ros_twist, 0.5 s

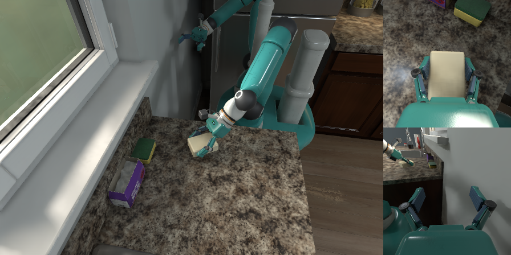R 390 -53 155, 34 94 -7, 94 -33 11, 96. L 252 487 51, 62 36 -69, 50 -87 0, 69. Camera 154 1002 688, 15 -68 -72, -98 -19 -3

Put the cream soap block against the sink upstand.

right_twist: {linear: {x: 0.000, y: 0.000, z: 0.000}, angular: {x: 0.00, y: 0.00, z: 0.00}}
right_gripper: {position: 0.096}
left_twist: {linear: {x: 0.074, y: -0.030, z: 0.011}, angular: {x: -0.02, y: -0.29, z: 0.21}}
left_gripper: {position: 0.060}
